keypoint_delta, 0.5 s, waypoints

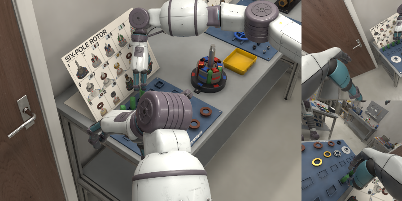R -32 1135 1206, 0 100 -1, -16 -1 -99, 28, tips 22 33 153, 34 82 155, 9 82 154. L -61 805 613, 0 100 0, 86 0 -51, 119, tips 21 14 152, 30 -130 154, 6 -130 154. Camera 1242, 0 72 70, 100 0 0

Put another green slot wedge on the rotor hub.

R499527502500499495499499506t500503500i500496500m500497500 L500500499
